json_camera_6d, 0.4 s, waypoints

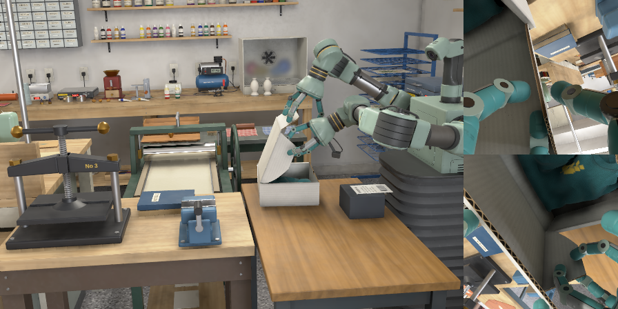R 218 -119 1693, -40 89 24, 47 42 -78, 116, tips 0 -66 147, 56 33 147, -58 34 146. L 190 -16 1621, -82 52 23, -3 37 -93, 23, tips 0 19 147, 16 -9 146, -17 -12 147. Base. Camera 622, -3 -96 -27
{"right": {"position": [0.218, -0.119, 1.693], "rotation": [0.791, 0.198, 0.579, 0.465, 0.420, -0.779], "gripper": 0.116, "thumb": [0.000, -0.066, 0.147], "index": [0.056, 0.033, 0.147], "middle": [-0.058, 0.034, 0.146]}, "left": {"position": [0.190, -0.016, 1.621], "rotation": [0.566, 0.771, 0.292, -0.030, 0.374, -0.927], "gripper": 0.023, "thumb": [0.000, 0.019, 0.147], "index": [0.016, -0.009, 0.146], "middle": [-0.017, -0.012, 0.147]}, "base": [0.000, 0.000, 0.000]}

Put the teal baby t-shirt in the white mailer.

{"right": {"position": [0.216, -0.116, 1.695], "rotation": [0.793, 0.191, 0.579, 0.466, 0.422, -0.778], "gripper": 0.112, "thumb": [0.000, -0.065, 0.147], "index": [0.056, 0.033, 0.147], "middle": [-0.053, 0.032, 0.148]}, "left": {"position": [0.205, -0.021, 1.607], "rotation": [0.567, 0.770, 0.294, -0.026, 0.374, -0.927], "gripper": 0.021, "thumb": [0.000, 0.019, 0.147], "index": [0.016, -0.010, 0.146], "middle": [-0.016, -0.007, 0.146]}, "base": [0.000, 0.000, 0.000]}
